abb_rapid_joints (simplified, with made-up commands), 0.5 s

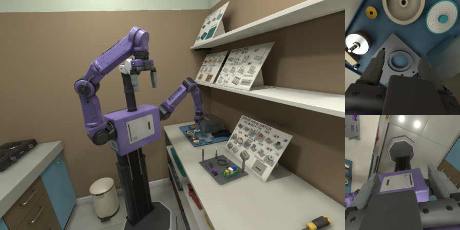R joints 169 8 52 60 59 -164 117, 351 -74 598, 0 0 -100, 0 -100 0, 94. L joints 145 28 -80 113 60 -51 79, 122 635 99, 0 -1 -100, -4 100 -1, 66. Torso joints 786. Base. Camera 975 -497 682, -70 65 -30, 70 71 -8
T_ROB_R: MoveAbsJ [169.4,8.0,51.8,60.4,58.8,-163.6,117.5], v10, fine, tool0;
T_ROB_R: g_MoveTo 94.0;
T_ROB_L: MoveAbsJ [144.8,28.0,-79.9,113.3,59.8,-51.2,78.7], v10, fine, tool0;
T_ROB_L: g_MoveTo 65.9;
Set_torso [785.6];
Set_base [0.0,0.0,0.0];

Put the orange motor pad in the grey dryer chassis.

T_ROB_R: MoveAbsJ [169.4,7.9,51.7,60.4,58.9,-163.7,117.5], v10, fine, tool0;
T_ROB_L: MoveAbsJ [147.1,49.5,-95.5,91.0,65.0,-62.5,99.7], v300, fine, tool0;
